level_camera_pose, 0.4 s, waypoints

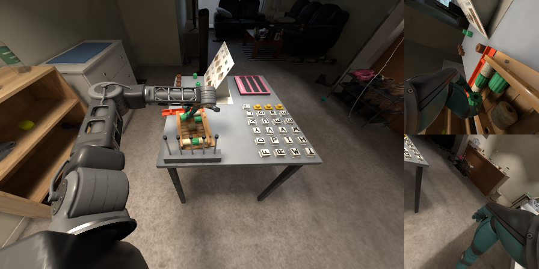R 409 396 -280, 0 100 0, 89 0 45, 96, tips 15 -12 123, 21 106 124, 4 106 125, -13 107 122. L -88 487 568, -54 84 -10, 18 0 -98, 17, tips 16 -25 125, 15 -69 125, 7 -45 63, -10 -44 55. Base. Head 63 49. Camera 558, 0 75 66, 100 0 0
R602599180500600500589500545096t500500500i500500500m500500500r500500500 L478622392446584490518500402017t500500500i500500500m500500500r500500500 B500500500 E500500

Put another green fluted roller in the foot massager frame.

L478625392446584490518500402002t501484496i502515496 E499500
